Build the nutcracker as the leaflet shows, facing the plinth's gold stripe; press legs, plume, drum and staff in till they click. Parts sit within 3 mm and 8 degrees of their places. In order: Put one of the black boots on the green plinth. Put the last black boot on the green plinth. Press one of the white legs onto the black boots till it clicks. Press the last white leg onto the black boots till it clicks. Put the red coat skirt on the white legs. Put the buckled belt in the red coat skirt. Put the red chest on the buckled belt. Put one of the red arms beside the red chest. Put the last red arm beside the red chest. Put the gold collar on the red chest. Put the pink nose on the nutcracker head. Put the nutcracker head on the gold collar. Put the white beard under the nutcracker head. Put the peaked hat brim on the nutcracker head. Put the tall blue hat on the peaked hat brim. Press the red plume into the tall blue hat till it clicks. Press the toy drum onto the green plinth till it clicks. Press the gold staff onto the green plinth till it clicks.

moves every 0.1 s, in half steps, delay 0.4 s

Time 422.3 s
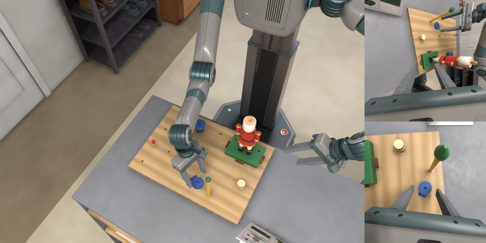C555 R489805389517597483431500428072e499750482 L576770392445577531434437540060e683703419

R506534499
R504524499
R502514500
hold
hold
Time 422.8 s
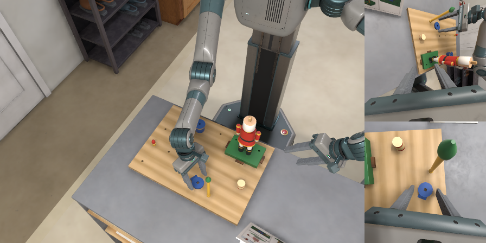C555 R490810388518597484432500427072e499750482 L576770392445577531434437540060e683703419

hold
hold
hold
R500496502
R500494502
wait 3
R499498504500500500460
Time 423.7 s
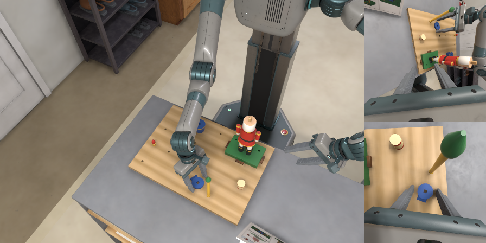C555 R491813388518597484432500426072e499750482 L577770392445577531434437540060e683703419

R499498504500500500460
R499498504500500500460
R501498504500500500490
R501498504500500500490
R500498502500500500490
R500496502
